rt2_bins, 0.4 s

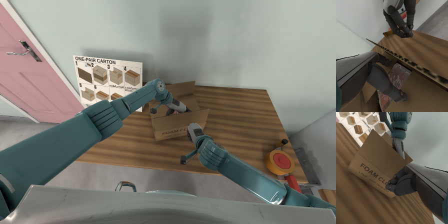R 382 -78 945, 20 4 -98, 96 18 21, 0, tips 15 49 122, 22 46 124, 7 50 125. L 502 -17 916, 0 -1 -100, 1 100 -1, 96, tips 15 7 123, 21 -106 124, 3 -106 125. Base. Head 4 54. Camera 97 5 1524, 59 4 -81, 7 -100 0

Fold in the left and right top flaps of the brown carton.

0 83 127 161 125 150 131 255 128 128 128 128 128 128 128 128 128 99 128 128 127 148 127 0 128 128 128 128 128 128 128 128 128 128 128 128 128 128
